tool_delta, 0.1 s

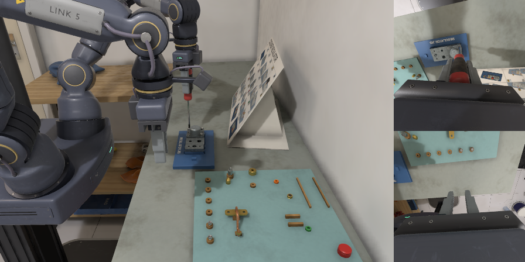R -80 303 487, 0 100 0, -1 0 -100, 24. L -40 316 880, 0 100 0, 28 0 96, 29. Base. Camera 1350, -2 47 88, 100 4 0

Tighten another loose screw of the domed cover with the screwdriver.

R500500500 L501501498501499455472
